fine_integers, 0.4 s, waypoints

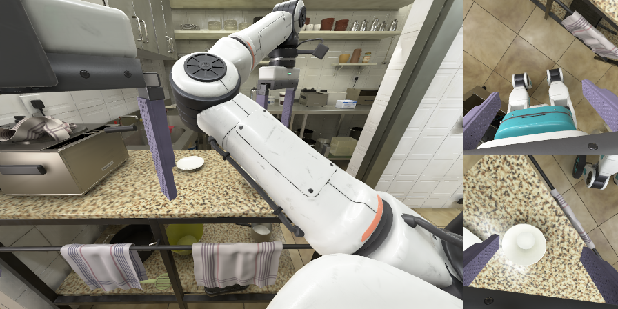R 358 -472 260, 0 0 -100, 0 100 0, 128. L 301 -50 282, 0 0 -100, 0 -100 0, 128. Camera 134 -65 409, 62 -63 -46, -71 -70 0
35789,-47150,26046,-28,31406,-44,12800,30085,-4962,28153,31405,2,0,12800

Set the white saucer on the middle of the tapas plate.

38311,-47023,24356,-2171,30664,-754,9926,28988,-376,30463,31409,8,-4,12800
